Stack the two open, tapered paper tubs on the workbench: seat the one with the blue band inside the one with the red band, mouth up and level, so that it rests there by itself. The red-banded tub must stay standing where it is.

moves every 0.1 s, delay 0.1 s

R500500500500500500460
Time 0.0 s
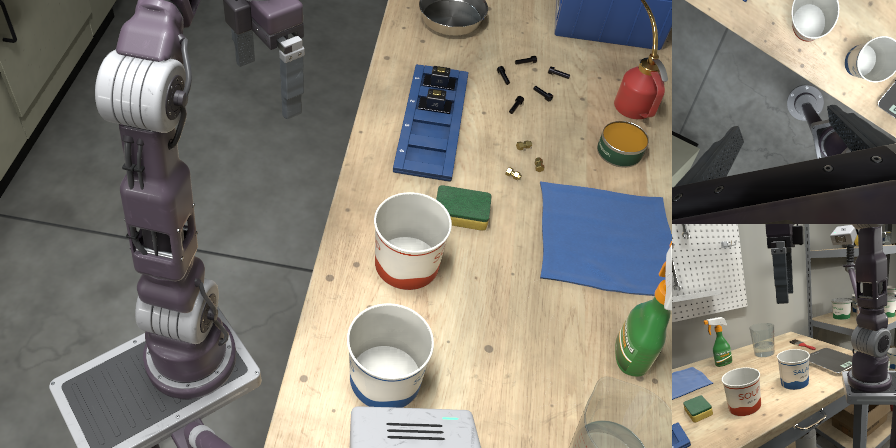C552 R480678446500600500556500417110e455634394

R503503495500500500460
R509509488500499500460
R517515478
R524520470500499500460
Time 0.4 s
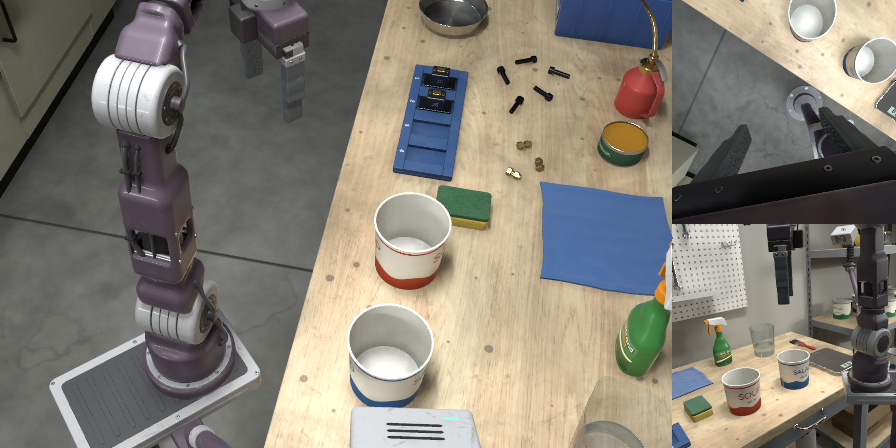C552 R482681443500600500557500418078e455634392

R527523464501499500462
R528524462501498500500
R528524462500498500500
R529525462500498500500
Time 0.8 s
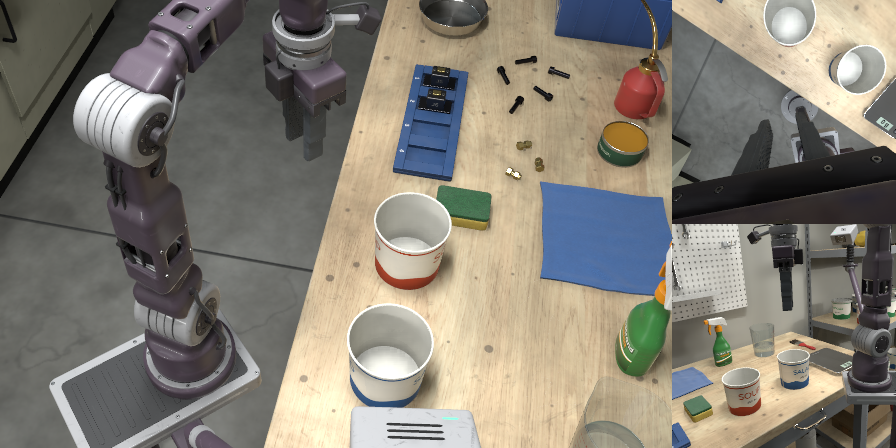C552 R494691429498600502559502419032e453634383

R529525462
R528527463500498499500
R528528464
R529528465499498499500
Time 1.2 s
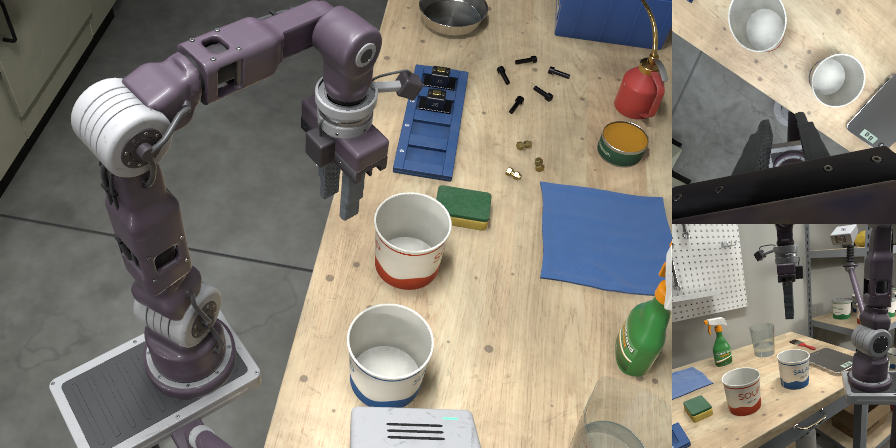C552 R505702414498600503561504421032e452634381

R529529465
R528531464500499499500
R527531465500498500500
R527530465
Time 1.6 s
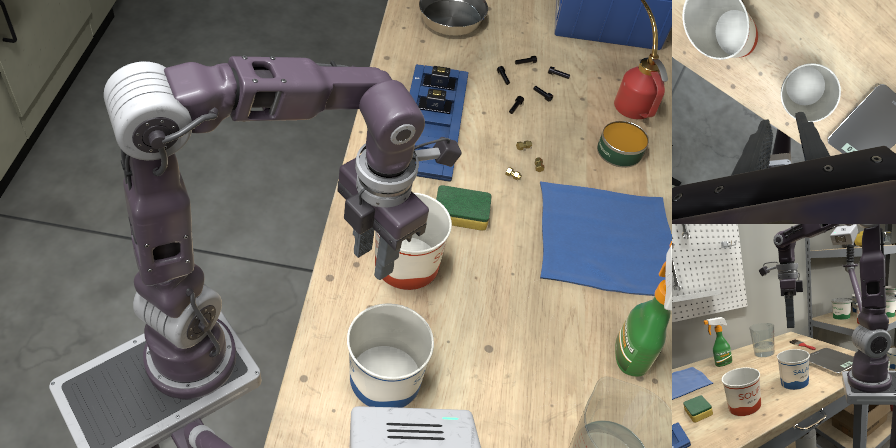C552 R517714399497600504562505422032e458634387

R527531466499498499500
R526535467
R523536471499499499500
R518533477
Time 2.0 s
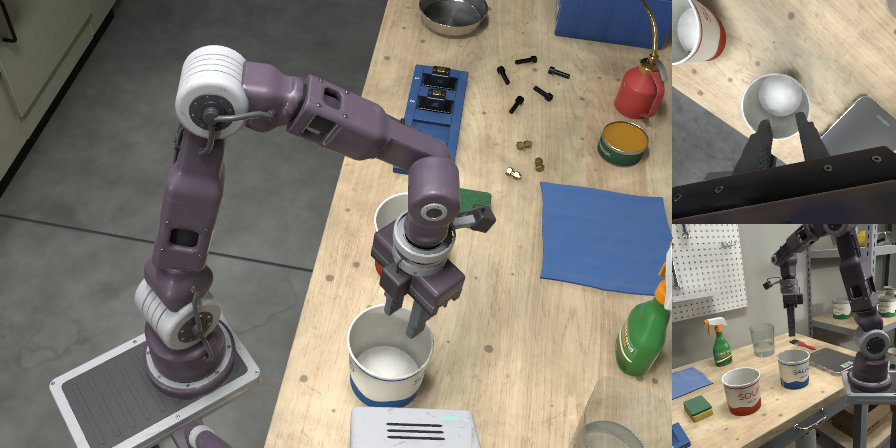C552 R527728386496600504564506423032e472637397

R513527486
R508521493
R504514497
hold
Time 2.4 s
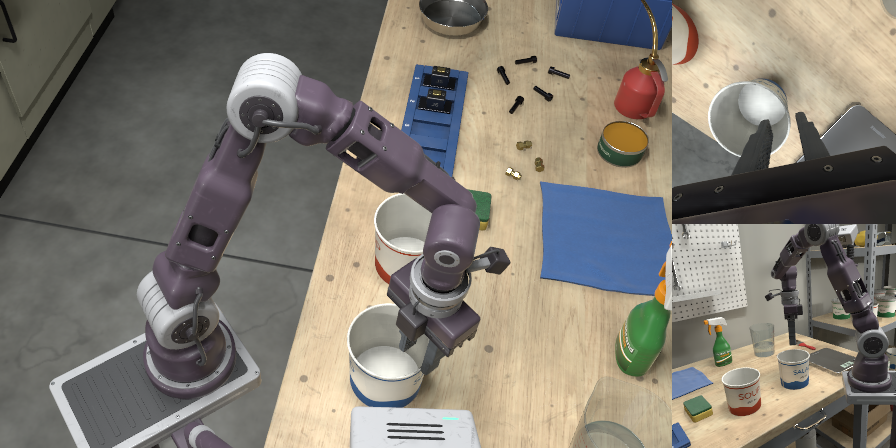C552 R532739381497600504564505424032e484641400

hold
hold
R500502500
R500510501
R500518502e511506506
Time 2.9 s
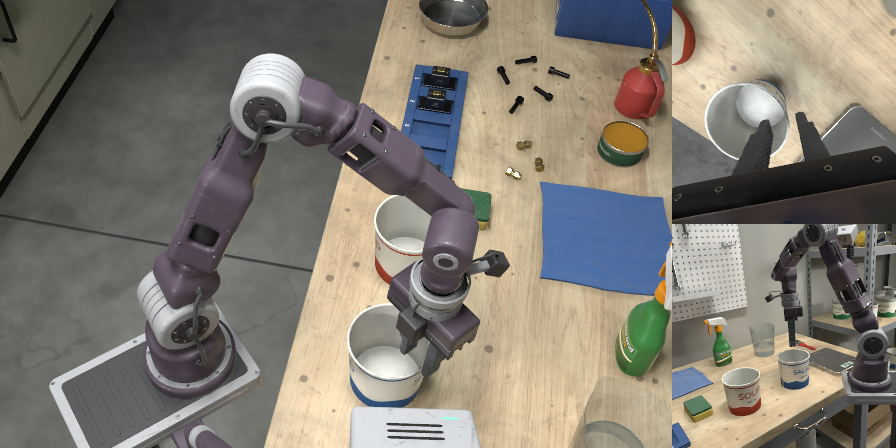C552 R532740381497600503564504424032e485642401

R500522501500499500500e514508507
R500522501
R500517500
R500511500
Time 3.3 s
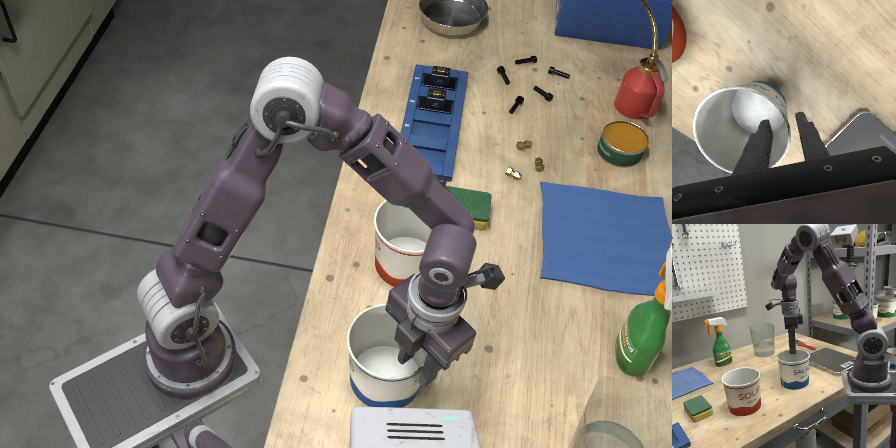C552 R532748381497600503565505424032e491644403

R500505500
hold
hold
R500500500500500500468
